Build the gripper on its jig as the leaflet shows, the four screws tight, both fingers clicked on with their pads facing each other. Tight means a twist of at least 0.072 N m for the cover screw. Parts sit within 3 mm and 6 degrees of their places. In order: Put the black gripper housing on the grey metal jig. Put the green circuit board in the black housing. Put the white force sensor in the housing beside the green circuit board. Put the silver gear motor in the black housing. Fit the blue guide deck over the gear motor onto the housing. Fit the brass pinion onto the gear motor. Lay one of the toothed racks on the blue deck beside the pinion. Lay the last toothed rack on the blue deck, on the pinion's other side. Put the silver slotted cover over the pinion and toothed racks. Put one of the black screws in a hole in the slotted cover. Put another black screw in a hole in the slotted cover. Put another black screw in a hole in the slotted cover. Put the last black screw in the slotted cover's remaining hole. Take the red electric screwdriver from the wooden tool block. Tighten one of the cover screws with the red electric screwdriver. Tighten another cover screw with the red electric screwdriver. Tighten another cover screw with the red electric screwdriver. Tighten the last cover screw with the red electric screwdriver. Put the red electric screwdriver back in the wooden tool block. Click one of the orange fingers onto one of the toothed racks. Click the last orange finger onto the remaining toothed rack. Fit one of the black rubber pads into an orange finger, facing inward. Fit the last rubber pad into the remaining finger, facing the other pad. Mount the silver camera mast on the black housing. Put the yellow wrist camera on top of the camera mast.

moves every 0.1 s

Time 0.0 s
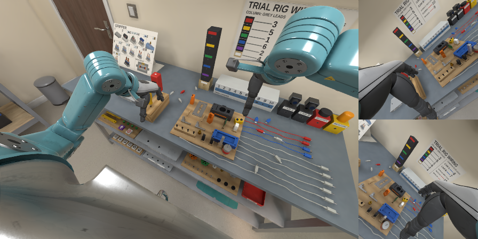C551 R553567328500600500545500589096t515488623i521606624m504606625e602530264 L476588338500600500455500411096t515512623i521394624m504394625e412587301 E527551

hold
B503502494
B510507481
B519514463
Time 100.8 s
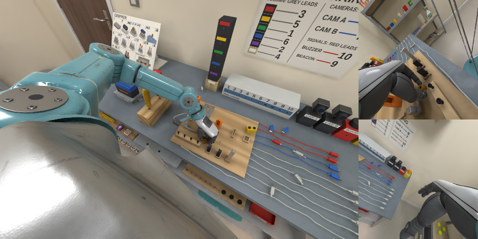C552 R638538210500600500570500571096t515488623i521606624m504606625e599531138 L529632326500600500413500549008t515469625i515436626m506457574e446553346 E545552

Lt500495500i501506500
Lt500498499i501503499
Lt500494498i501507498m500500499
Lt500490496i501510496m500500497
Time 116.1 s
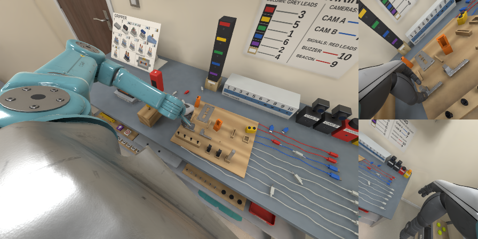C552 R638539210500600500570500571096t515488623i521606624m504606625e599531138 L509630349500600500450500413014t515473624i515433626m507457574e432550344 E545552

hold
hold
L500500500
Lt500498500i500504500
Lt500495500i500506500
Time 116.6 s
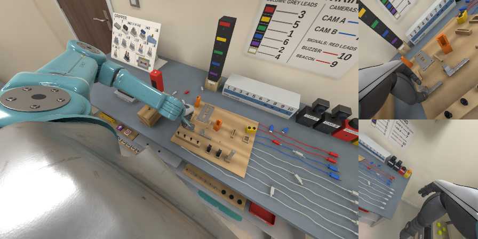C552 R638539210500600500570500571096t515488623i521606624m504606625e599531138 L509630349500600500451500413012t515473624i515435626m507457574e432551344 E545552

Li500506500
Lt500496500i501506500
Lt500496500i501506500
Lt500496500i501506500
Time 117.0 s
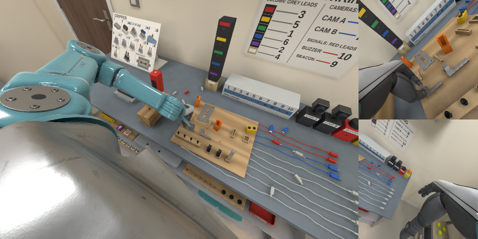C552 R638539210500600500570500571096t515488623i521606624m504606625e599531138 L509630349500600500451500413004t515468624i516441626m507457574e432551344 E545552

Lt500496500i501507500
Lt500499500i500504499
Lt500493498i501509496m500500499
Lt501488496i502514494m500500497
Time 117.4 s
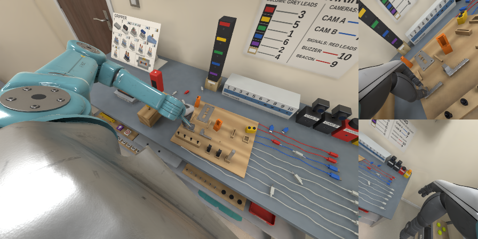C552 R638539210500600500570500571096t515488623i521606624m504606625e599531138 L509630349500600500451500413002t515467625i516445626m507457573e432551344 E545552

Lt502484494i503514493
L500497500t502483495i503515494m500500497
L500493500i503516494m500500497
L500485501t501485495m500500497
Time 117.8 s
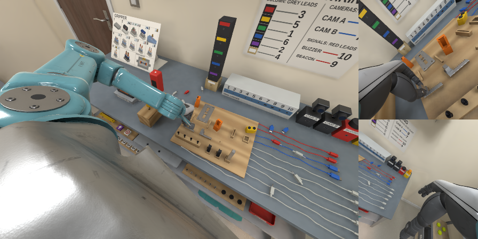C552 R638539210500600500570500571096t515488623i521606624m504606625e599531138 L509628349500600500451500413000t515465624i517444626m507457569e432550343 E545552

L500477501m500500497
L500467501
L499459503m500500497
L497452505499500499500
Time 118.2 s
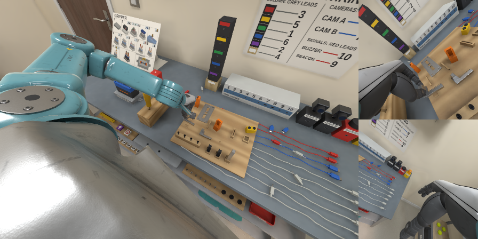C552 R638539210500600500570500571096t515488623i521606624m504606625e599531138 L509613350500600500451500413000t514465624i517444626m507457566e428545343 E545552

L496448507t503485496m500500497
L494447510
L493449514
L490451519t503485495m500499499
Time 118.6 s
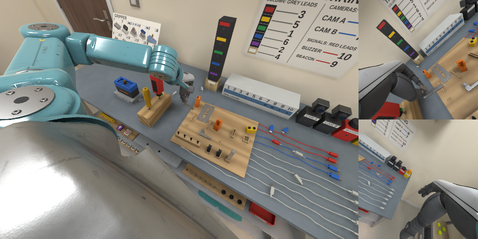C552 R638539210500600500570500571096t515488623i521606624m504606625e599531138 L506591355501600500450500413000t515465625i517444626m507457564e421538340 E545552

L488453524500501500500
L485458530
L482464535
L479471540
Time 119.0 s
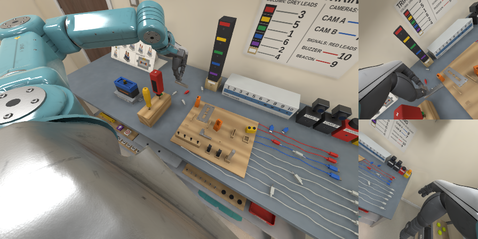C552 R638539210500600500570500571096t515488623i521606624m504606625e599531138 L499574368501600500450500414000t515465624i517444626m507456563e415534336 E545552

L477477543500500499500
L476485545
L473491546
L470496545500501500500
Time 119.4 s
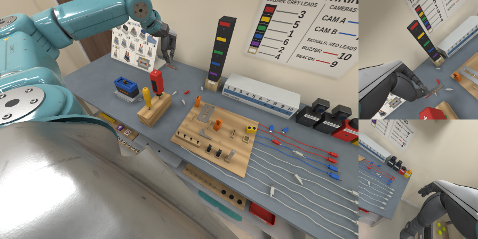C552 R638539210500600500570500571096t515488623i521606624m504606625e599531137 L488569387502600499449500414000t515465624i517444626m507456563e411533334 E545552

L466500542
L461502537
L457502533t504485495m500499499
L454503527500500499500
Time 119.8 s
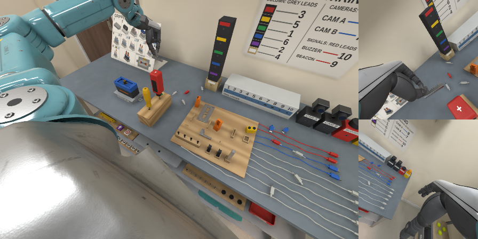C552 R638539210500600500570500571096t515488623i521606624m504606625e599531138 L472569403502600498449500414001t516465625i517444626m507455563e409533331 E545552

L451505522e488502491
Re501501501 L449507517e488505489
L448509512
L448512508
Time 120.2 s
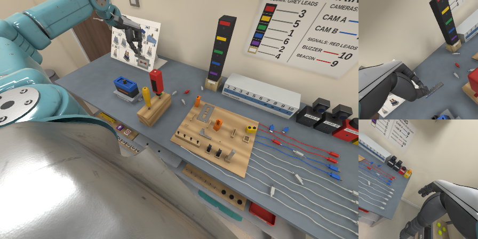C552 R637538210500600500570500571096t515488623i521606624m504606625e599531138 L453571409503600498449500414001t516465625i517444626m507455562e404534327 E545552

L448516506500501500500
L451520505
L453525504
L458530504
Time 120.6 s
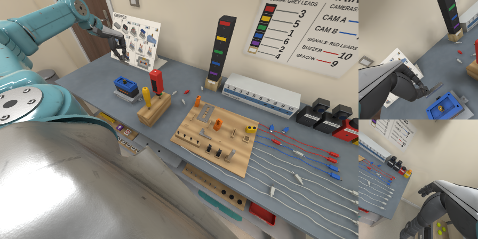C552 R638538210500600500570500571096t515488623i521606624m504606625e599531138 L429582411504600498448500415001t516465625i517444626m507455562e400534323 E545552

L463534504500500500500
L473535503
L482534502
L489530501
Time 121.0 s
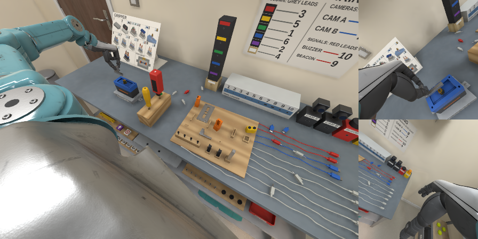C552 R638538210500600500570500571096t515488623i521606624m504606625e599531138 L419596412504600498448500415001t516466625i517444626m507455562e401536323 E545552

L494525501
L497518500
L498512500
L499506500
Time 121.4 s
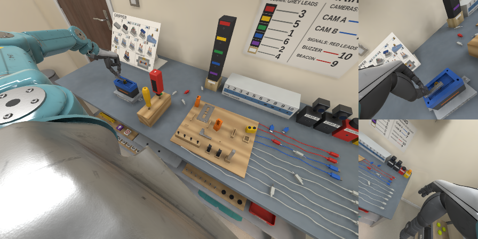C552 R638538210500600500570500571096t515488623i521606624m504606625e599531138 L417603412504600498448500415001t516466625i517444626m507455562e403536325 E545552

L500503500
hold
L501500500
hold
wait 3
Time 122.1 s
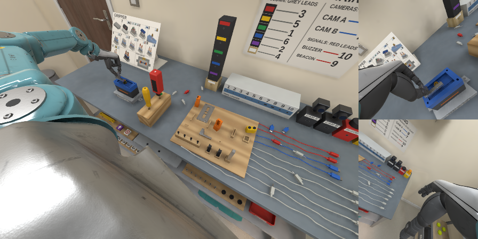C552 R638538210500600500570500571096t515488623i521606624m504606625e599531138 L417604412504600498448500415001t516466625i517444626m507455562e403537325 E545552

L500500500499501499500
hold
L500500500500500500500
hold
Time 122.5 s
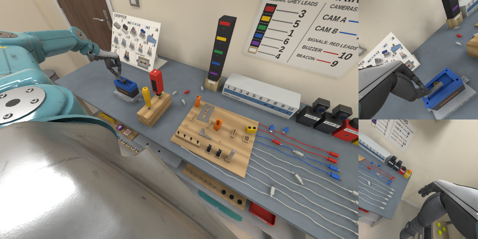C552 R638538210500600500570500571096t515488623i521606624m504606625e599531138 L417604412504600497447500415001t516466625i517444626m507455562e403537326 E545552

hold
hold
L500501500
L501503500499500501500
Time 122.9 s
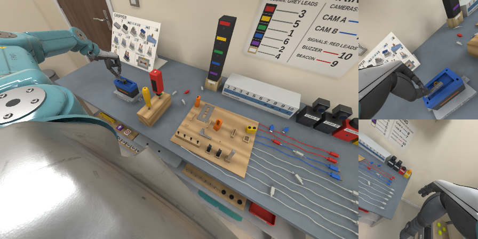C552 R638538210500600500570500571096t515488623i521606624m504606625e599531138 L417604412504600498447500415001t516466625i517444626m507455562e403537326 E545552

L501504500
L501503500
L500503499502500499500
L499502498504500497500
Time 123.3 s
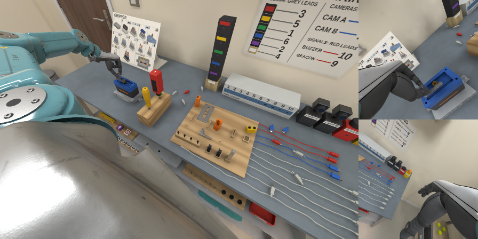C552 R638538210500600500570500571096t515488623i521606624m504606625e599531138 L418606412504600499447501415001t516466625i517444626m507455562e403537326 E545552

L498502497507500495500
L498503497509500495500e490505486
L498504498507500496500
L500504499505500497500
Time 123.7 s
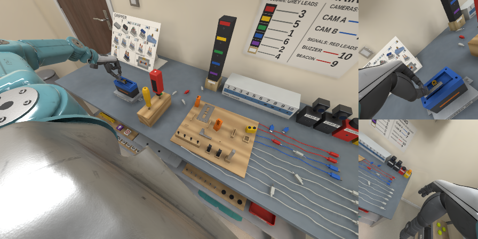C552 R638538210500600500570500571096t515488623i521606624m504606625e599531138 L417607411511599509448513416001t516466625i517444626m507455562e400538322 E545552

L500504500503500498500
L501503500500501499500
L501503502496500502500
L502503503492500505500
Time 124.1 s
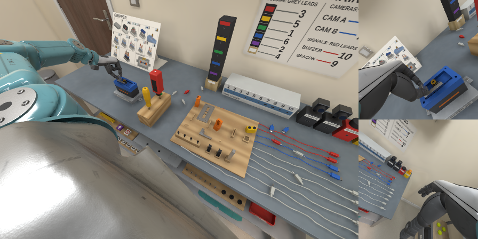C552 R638538210500600500570500571096t515488623i521606624m504606625e599531138 L418609412510599507448511416001t517466625i517444626m507455562e400539323 E545552

L502503503490500506500
L502503503491500506500
L501502502494500504500
L500501501
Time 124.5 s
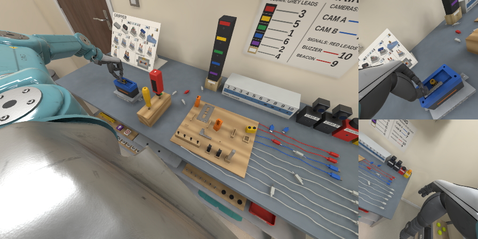C552 R638538210500600500570500571096t515488623i521606624m504606625e599531138 L418610412503600496447498415001t517466625i517444626m507455562e405538328 E545552

L498501501
hold
L499500501
L499501501
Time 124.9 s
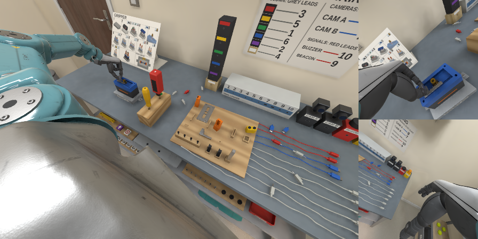C552 R638538210500600500570500571096t515488623i521606624m504606625e599531138 L417610413503600496447498415001t517466625i517444626m507455562e406538329 E545552

L499502500
L500504500
hold
L500500500
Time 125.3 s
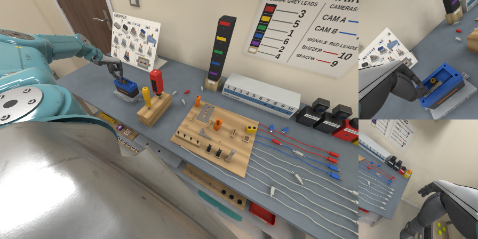C552 R638538210500600500570500571096t515488623i521606624m504606625e599531138 L417611413503600496447498415001t517465624i517444626m507455562e407538330 E545552

hold
hold
hold
hold
hold
